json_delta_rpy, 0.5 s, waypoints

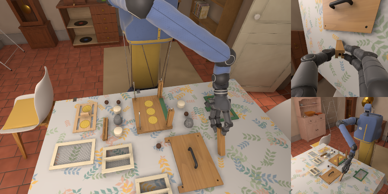R 954 217 115, 61 -1 -79, -79 -1 -61, 22, tips 0 -22 176, 15 22 178, -15 22 178. Base. Camera 1288 -224 785, -67 11 -73, 16 99 0

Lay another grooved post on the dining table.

{"arm": {"position": {"x": -8.4, "y": -0.5, "z": -21.5}, "rotation": {"roll": 0.0, "pitch": -0.3, "yaw": 0.0}, "grip": 0.17, "thumb": {"thumb_x": 0.0, "thumb_y": -2.4, "thumb_z": 0.3}, "index": {"index_x": 0.0, "index_y": 2.6, "index_z": 0.3}, "middle": {"middle_x": 0.0, "middle_y": 2.5, "middle_z": 0.3}}}
